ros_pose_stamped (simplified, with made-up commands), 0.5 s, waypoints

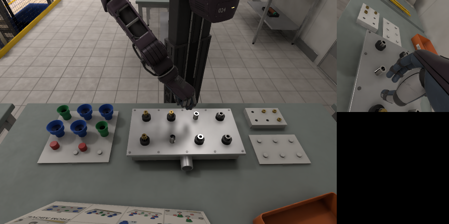R 357 -373 125, 1 2 -100, 83 55 2, 22, tips 13 22 104, 20 57 106, 5 57 105, -9 34 55, -18 32 49. Base. Camera 706 -670 583, -56 38 -74, 53 85 3
pose: {position: {x: 0.3566, y: -0.3734, z: 0.1250}, orientation: {x: -0.472, y: -0.881, z: -0.012, w: 0.001}}
gripper: {position: 0.0220}
thumb: {thumb_x: 0.0128, thumb_y: 0.0223, thumb_z: 0.1043}
index: {index_x: 0.0197, index_y: 0.0570, index_z: 0.1056}
middle: {middle_x: 0.0052, middle_y: 0.0568, middle_z: 0.1049}
ring: {ring_x: -0.0086, ring_y: 0.0338, ring_z: 0.0549}
little: {little_x: -0.0178, little_y: 0.0322, little_z: 0.0492}
base: {forward: 0.0000, left: 0.0000, turn_left: 0.000}

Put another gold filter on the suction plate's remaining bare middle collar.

pose: {position: {x: 0.4340, y: -0.1837, z: 0.1063}, orientation: {x: -0.515, y: -0.857, z: -0.008, w: 0.000}}
gripper: {position: 0.0216}
thumb: {thumb_x: 0.0127, thumb_y: 0.0217, thumb_z: 0.1044}
index: {index_x: 0.0198, index_y: 0.0574, index_z: 0.1052}
middle: {middle_x: 0.0052, middle_y: 0.0568, middle_z: 0.1053}
ring: {ring_x: -0.0087, ring_y: 0.0340, ring_z: 0.0552}
little: {little_x: -0.0179, little_y: 0.0325, little_z: 0.0498}
base: {forward: 0.0000, left: -0.0002, turn_left: 0.000}
